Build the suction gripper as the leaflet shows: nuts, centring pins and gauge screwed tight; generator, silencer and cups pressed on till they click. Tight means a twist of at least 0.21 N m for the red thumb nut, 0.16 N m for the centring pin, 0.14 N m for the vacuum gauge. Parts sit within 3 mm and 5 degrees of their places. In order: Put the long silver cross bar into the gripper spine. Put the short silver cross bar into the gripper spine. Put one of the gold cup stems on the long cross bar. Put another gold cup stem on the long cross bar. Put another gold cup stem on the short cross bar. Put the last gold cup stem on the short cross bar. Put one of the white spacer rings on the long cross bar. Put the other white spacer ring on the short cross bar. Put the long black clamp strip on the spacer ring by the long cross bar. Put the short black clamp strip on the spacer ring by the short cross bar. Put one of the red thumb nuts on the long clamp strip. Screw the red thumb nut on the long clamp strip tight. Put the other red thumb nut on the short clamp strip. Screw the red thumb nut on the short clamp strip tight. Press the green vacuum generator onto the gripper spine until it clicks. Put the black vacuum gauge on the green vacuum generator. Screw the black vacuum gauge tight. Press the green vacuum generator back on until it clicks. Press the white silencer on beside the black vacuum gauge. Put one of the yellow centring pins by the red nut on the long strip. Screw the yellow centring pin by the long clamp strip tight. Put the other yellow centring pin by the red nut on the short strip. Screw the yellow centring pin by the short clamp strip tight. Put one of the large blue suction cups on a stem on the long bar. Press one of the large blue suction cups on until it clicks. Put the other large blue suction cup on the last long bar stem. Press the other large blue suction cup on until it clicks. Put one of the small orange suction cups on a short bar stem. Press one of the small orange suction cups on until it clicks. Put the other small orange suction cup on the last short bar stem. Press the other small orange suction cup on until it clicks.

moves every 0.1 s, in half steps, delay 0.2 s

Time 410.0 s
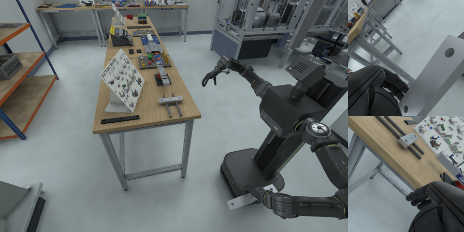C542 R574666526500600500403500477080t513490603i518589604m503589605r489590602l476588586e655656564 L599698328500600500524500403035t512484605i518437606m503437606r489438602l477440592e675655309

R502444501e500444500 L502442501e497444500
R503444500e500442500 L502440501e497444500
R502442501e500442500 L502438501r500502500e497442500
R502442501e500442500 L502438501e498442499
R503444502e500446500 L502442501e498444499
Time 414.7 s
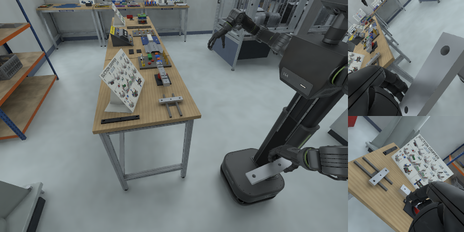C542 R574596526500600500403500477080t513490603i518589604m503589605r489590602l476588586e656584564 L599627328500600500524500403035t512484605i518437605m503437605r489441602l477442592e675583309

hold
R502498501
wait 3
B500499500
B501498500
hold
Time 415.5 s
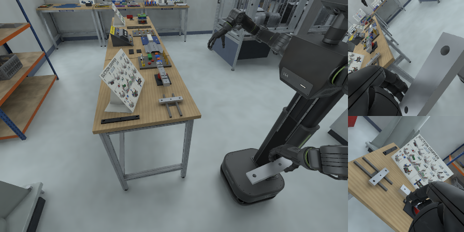C542 R574596526500600500403500477080t513490603i518589604m503589605r489590602l476588586e656584564 L599627328500600500524500403035t512484605i518437605m503437605r489441602l477442592e675583309

B501498500
B501497500
B502496500
B502496500
B502496500
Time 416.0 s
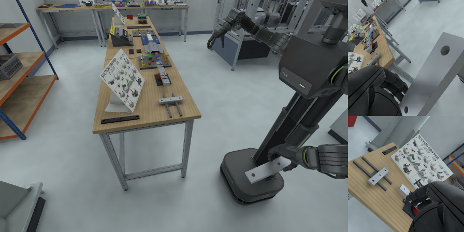C542 R573596527500600500403500477080t513490603i518589604m503589605r489590602l476588586e655584565 L598627329500600500524500403035t512484605i518437605m503437605r489441602l477442592e674583310

B501496500
B502495500
B502495500
B503495500
B503494500
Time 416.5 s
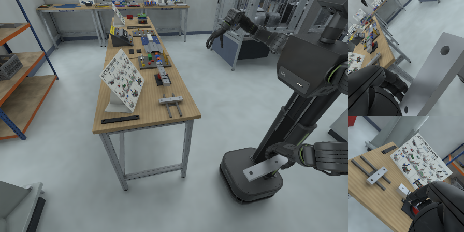C542 R571596530500600500403500477080t513490603i518589604m503589605r489590602l476588586e654584567 L597627331500600500524500403035t512484605i518437605m503437605r489441602l477442592e673583312

B503493500
B502493500
B503493500
B503493500
B504492500
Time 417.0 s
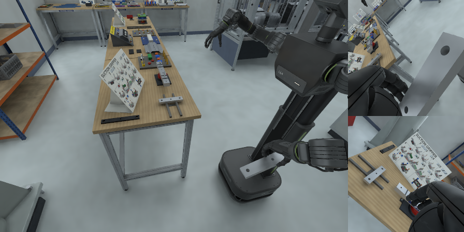C542 R569596532500600500403500477080t513490603i518589604m503589605r489590602l476588586e651584570 L595627334500600500524500403035t512484605i518437605m503437605r489441602l477442592e671583315

Lt500474492m501510497r500502500 B504492500
B504491500
B504491500
B504490500
B504490500
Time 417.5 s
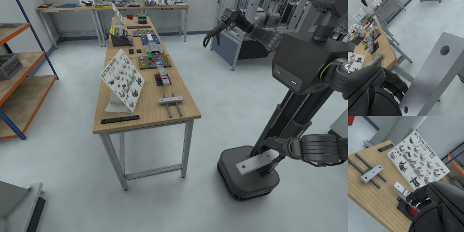C542 R566596536500600500403500477080t513490603i518589604m503589605r489590602l476588586e648584574 L592627338500600500524500403034t512484605i518437605m504437605r489440602l477442592e668583319

B504490500
B504490500
Lt501475493 B505489500
B505489500
B505489500
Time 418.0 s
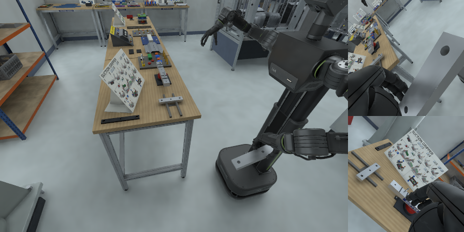C542 R563596541500600500403500477080t513490603i518589604m503589605r489590602l476588586e645584579 L589627342500600500524500403034t512484605i518437605m504437605r489440602l477442592e664583324

B505489500
B505488501
B505487501
B506487500
B506487500
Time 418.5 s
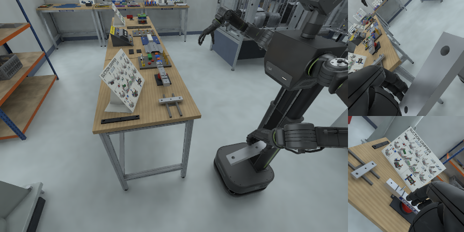C542 R559596546500600500403500476080t513490603i518589604m503589605r489590602l476588586e641584584 L585627347500600500524500403035t512484605i518437605m504437605r489440602l477442592e661583329

B506487500
Lt502475493 B506487500
B506486500
B506486500
B506486500
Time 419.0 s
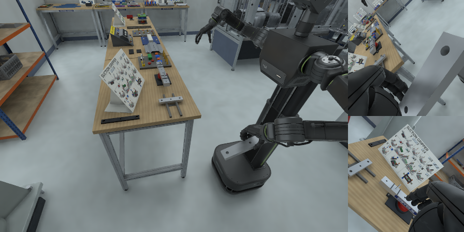C542 R554596552500600500403500476080t513490603i518589604m503589605r489590602l476588586e636584590 L580627353500600500524500403035t512484605i518437605m504437605r489440602l477442592e656583335

B506486500
B506485500
B506485500
B507485500
B507485500
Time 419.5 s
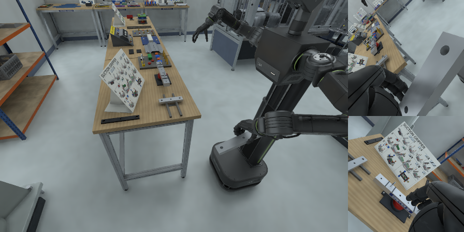C542 R549596558500600500403500476080t513490603i518589604m503589605r489590602l476588586e631584597 L575627360500600500524500403035t512484605i518437605m504437605r489441602l477442592e651583342

B507484500
B507484500
B507484500
B507484500
B507484500
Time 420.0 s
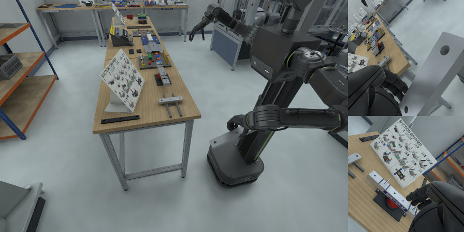C542 R544596565500600500403500476080t513490603i518589604m503589605r489590602l476588586e626584604 L570627367500600500524500403035t512484605i518437605m504437605r489441602l477442592e645583349

B507484500
B507484501
B507484501
B507484500
B507483500
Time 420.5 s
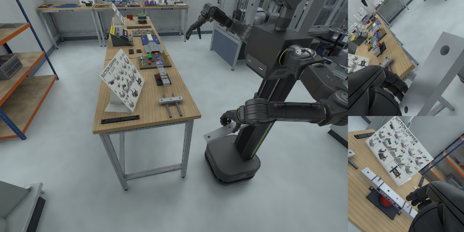C542 R538596573500600500403500476080t513490603i518589604m503589605r489590602l476588586e620584611 L564627374500600500524500403035t512484605i518437605m504437605r489441602l477442592e640583356

B507483500
B508483500
B508483500
B507483500
B507483500
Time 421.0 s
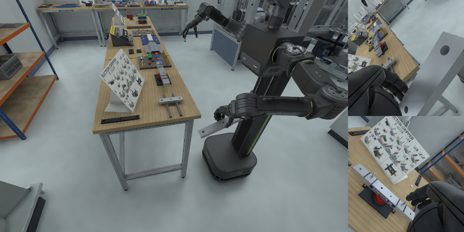C542 R533596580500600500403500476080t513490603i518589604m503589605r489590602l476588586e614584619 L559627382500600500524500403035t512484605i518437605m504437605r489441602l477442592e634583364

B507483500
B508483500
B508483500
B508483500
B507483500
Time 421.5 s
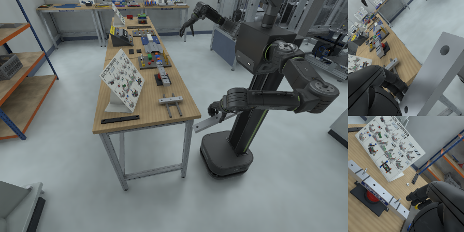C542 R527596588500600500403500476080t513490603i518589604m503589605r489590602l476588586e608584627 L553627390500600500524500403035t512484605i518437605m504437605r489441602l477442592e628583371

B507483500
L504496501t503474493m500510497r500503499 B507483500
B507483500
B507483500
B508483500
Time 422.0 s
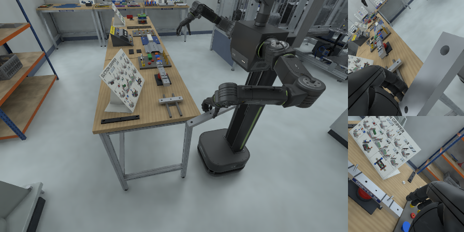C542 R521596596500600500403500476080t513490603i518589604m503589605r489590602l476588586e603584634 L547627397500600500524500403035t513484605i518437605m504437605r489441602l477442592e623583379

B508483501
Lt500474493 B507483501
B507484500
B507484500
B507484500
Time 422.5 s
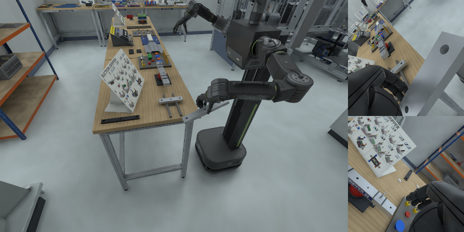C542 R515596603500600500403500476080t513490603i518589604m503589605r489590602l476588586e597584642 L541627405500600500524500403034t514484605i518437605m504437605r489441602l477442592e617583387

B507483500
B507484500
B507484500
B507484500
B507484500
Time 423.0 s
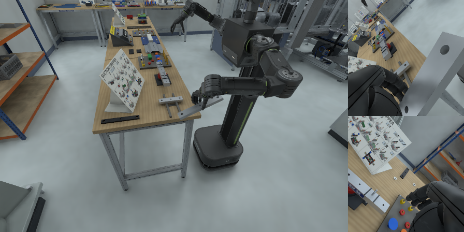C542 R509596611500600500403500476080t513490603i518589604m503589605r489590602l476588586e591584649 L536627412500600500524500403035t513484605i518437605m504437605r489441602l477442592e611583394

B507485500
B507485500
B506485500
B506485500
B506485500
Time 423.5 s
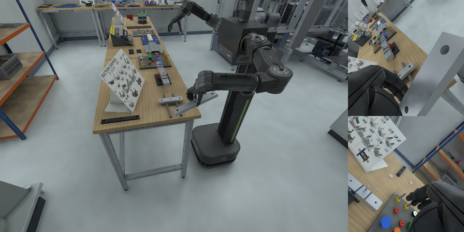C542 R504596618500600500403500476080t513490603i518589604m503589605r489590602l476588586e586584656 L530627419500600500524500403035t513484605i518437605m504437605r489441602l477442592e606583401

Lt499474493 B507485500
B506486500
B506486500
B506486500
B506486501
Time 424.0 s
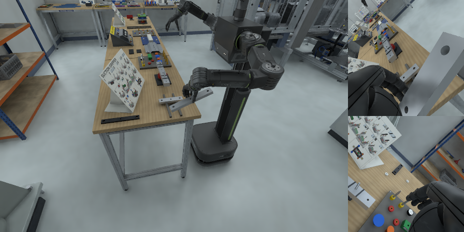C542 R499596624500600500403500476080t513490603i518589604m503589605r489590602l476588586e581584663 L525627426500600500524500403035t512484605i518437605m504437605r489441602l477442592e601583408

B506487501
B506487500
B506488500
B505488500
B505488500
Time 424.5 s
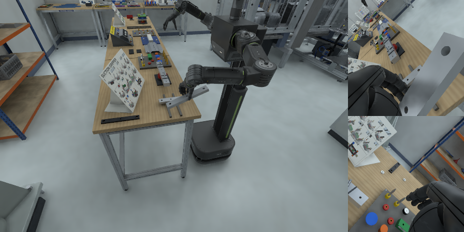C542 R494596630500600500403500476080t513490603i518589604m503589605r489590602l476588586e576584669 L521627432500600500524500403035t512484605i518437605m504437605r489441602l477442592e597583414

B505488500
B505488500
B505489500
B505489500
B505490500
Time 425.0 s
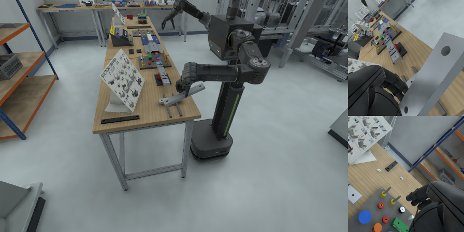C542 R490596636500600500403500476080t513490603i518589604m503589605r489590602l476588586e572584674 L517627437500600500524500403035t512484605i518437605m504437605r489441602l477442592e593583419

B504490500
B504490500
B504490500
Lt502474493r501502500 B504491500
B504492500
